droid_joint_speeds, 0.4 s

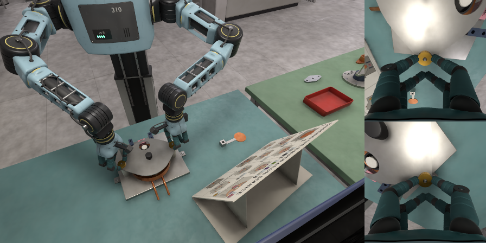R joints 88 4 -113 60 100 -69 83, 535 -11 943, 0 0 -100, 89 -46 0, 20, tips 19 -18 130, 19 18 131, -19 6 126, -19 -4 126. L joints 71 48 -88 98 -104 80 -104, 473 207 944, -1 0 -100, -91 -42 0, 21, tips 19 18 131, 19 -19 131, -19 -6 127, -19 6 127. Torso joints 804. Base. Camera 955 197 1555, -69 5 -72, 11 99 -3

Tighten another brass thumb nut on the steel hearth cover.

[0.00, 0.01, 0.00, 0.03, 0.00, 0.01, 0.26, 0.95, 0.000, 0.000, 0.000, 0.000, 0.000, 0.000, 0.000, 0.000, 0.000, 0.000, 0.000, 0.000, 0.01, 0.00, -0.01, -0.01, 0.01, -0.02, -0.21, 0.95, 0.002, -0.023, -0.014, 0.001, 0.033, -0.028, 0.000, 0.031, -0.025, 0.000, -0.031, -0.025, 0.000, 0.000, 0.000, 0.000]
